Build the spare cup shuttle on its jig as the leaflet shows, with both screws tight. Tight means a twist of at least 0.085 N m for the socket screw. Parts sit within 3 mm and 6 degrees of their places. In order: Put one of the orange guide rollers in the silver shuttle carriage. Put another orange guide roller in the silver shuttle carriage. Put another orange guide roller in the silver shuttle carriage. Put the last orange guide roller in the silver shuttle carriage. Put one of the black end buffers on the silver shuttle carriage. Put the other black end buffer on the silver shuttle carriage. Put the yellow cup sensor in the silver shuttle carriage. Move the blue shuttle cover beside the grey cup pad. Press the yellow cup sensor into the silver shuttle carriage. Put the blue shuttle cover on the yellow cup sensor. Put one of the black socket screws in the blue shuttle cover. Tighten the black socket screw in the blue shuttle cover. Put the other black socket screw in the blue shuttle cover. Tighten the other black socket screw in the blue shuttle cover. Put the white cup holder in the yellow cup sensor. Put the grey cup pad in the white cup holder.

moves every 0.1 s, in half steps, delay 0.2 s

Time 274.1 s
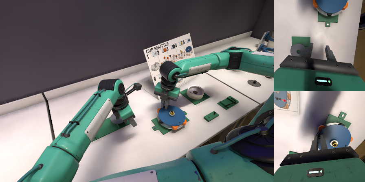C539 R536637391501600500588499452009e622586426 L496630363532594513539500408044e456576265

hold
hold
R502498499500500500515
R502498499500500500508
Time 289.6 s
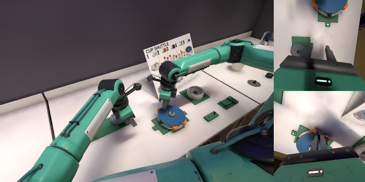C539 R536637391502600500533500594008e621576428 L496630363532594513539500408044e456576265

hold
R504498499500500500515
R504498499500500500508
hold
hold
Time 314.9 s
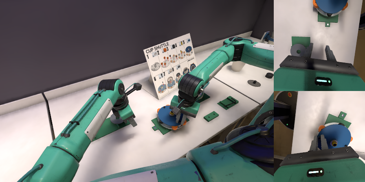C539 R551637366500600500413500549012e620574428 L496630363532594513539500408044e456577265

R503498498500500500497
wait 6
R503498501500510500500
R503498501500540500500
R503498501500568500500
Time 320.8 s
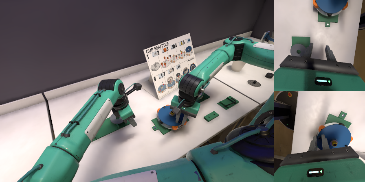C539 R551637366500600500413500548017e620573428 L496630363532594513539500408044e456577265

hold
R503500498500500500496
hold
R503498501500500500497
hold
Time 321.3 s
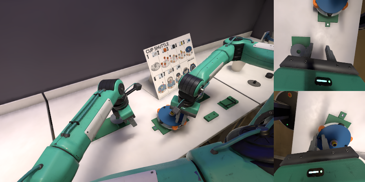C539 R551637366500600500413500549017e620573428 L496630363532594513539500408044e456577265

R503498501500500500497
hold
hold
hold
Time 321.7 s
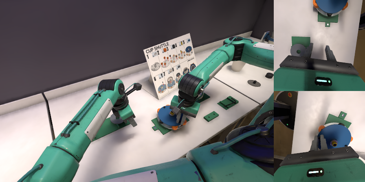C539 R551637366500600500413500549010e620573428 L496630363532594513539500408044e456577265

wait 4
R502498499500510500500
R502498499500540500500
R502498499501568502500
R503498498501580502500
R503498498498580501500
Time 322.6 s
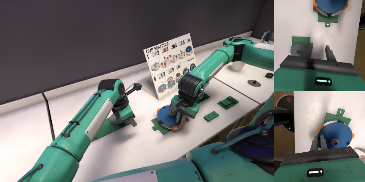C539 R551637366500600500424500565009e620574428 L496630363532594513539500408044e456577265

R502498499498580501500
R503498501500582500500
R503498501500582500500
R502498499500582500500
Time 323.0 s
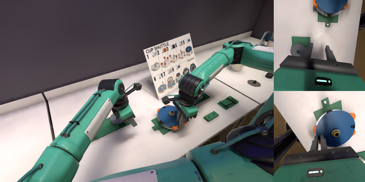C539 R551637366499600500473500596009e621578427 L496630363532594513539500408044e456577265

R503498498500580500500
R503498498500580500500
R503498498500582500500
R503498498500582500500
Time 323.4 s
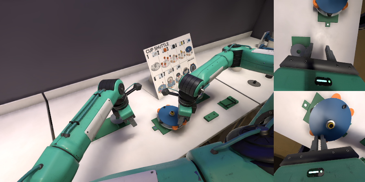C539 R551637366499600500532500595009e622582427 L496630363532594513539500408044e456577265

R502498499500582500500
R502498499500580500500
R503498498500580500500
R504498499500580500500
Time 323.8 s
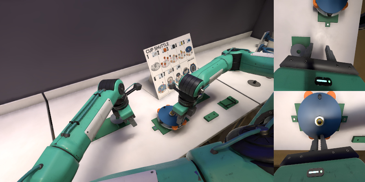C539 R551637366500600500580500560009e622587425 L496630363532594513539500408044e456577265

R503498498500582500500
R502498499500582500500
R502498499498580501500
R503498501500580500500
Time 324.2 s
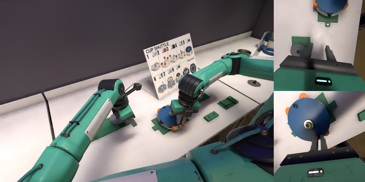C539 R551637366500600501600500504009e623592424 L496630363532594513539500408044e456577265

R504498499500572500500
R502498499500542500500
hold
hold
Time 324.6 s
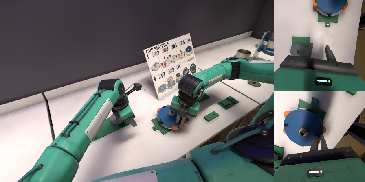C539 R551637366500600501588500453009e624597422 L496630363532594513539500408044e456577265

R502498499500500500507
hold
hold
hold
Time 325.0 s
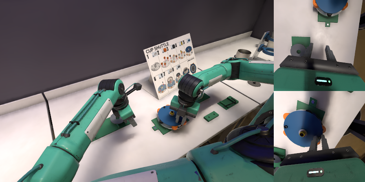C539 R551637366500600501587500451016e623598421 L496630363532594513539500408044e456577265

R504498499500484500500
R504498499500440500500
R503498501500400500500
R502500499501382502500
